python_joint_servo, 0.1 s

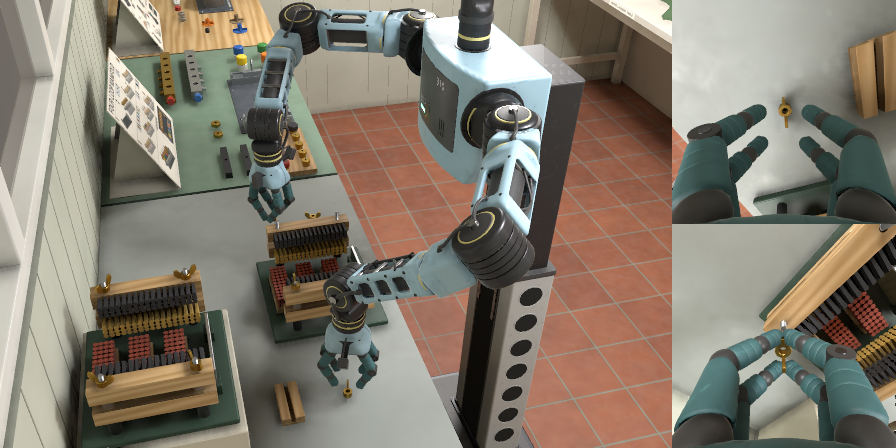R joints 92 33 -108 102 -92 72 115, 449 -99 178, 0 0 -100, -70 71 0, 0, tips 19 -8 130, 19 6 130, -19 7 131, -19 -7 130. L joints 85 65 -125 110 72 -54 -150, 379 301 60, 0 0 -100, 93 -37 0, 33, tips 19 24 131, 19 -24 131, -19 -25 131, -19 24 131. Torso joints 864. Base. Camera 622 1228 1115, -19 -79 -59, -97 24 -1
right.servo_j([1.599, 0.572, -1.888, 1.773, -1.608, 1.265, 1.999])
right.gripper.move(0.000)
right.move_thumb(0.019, -0.008, 0.130)
right.move_index(0.019, 0.006, 0.130)
right.move_middle(-0.019, 0.007, 0.131)
right.move_ring(-0.019, -0.007, 0.130)
left.servo_j([1.491, 1.134, -2.185, 1.927, 1.253, -0.948, -2.616])
left.gripper.move(0.033)
left.move_thumb(0.019, 0.024, 0.131)
left.move_index(0.019, -0.024, 0.131)
left.move_middle(-0.019, -0.025, 0.131)
left.move_ring(-0.019, 0.024, 0.131)
torso.move(0.864)
base.move(0.000, 0.000, 0.000)

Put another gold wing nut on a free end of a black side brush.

right.servo_j([1.587, 0.615, -1.901, 1.815, -1.620, 1.248, 1.999])
right.move_thumb(0.019, 0.011, 0.119)
right.move_index(0.019, -0.025, 0.108)
right.move_middle(-0.019, -0.025, 0.108)
right.move_ring(-0.019, 0.025, 0.109)
left.servo_j([1.452, 1.103, -2.178, 1.885, 1.243, -0.921, -2.516])
left.move_ring(-0.019, 0.025, 0.131)
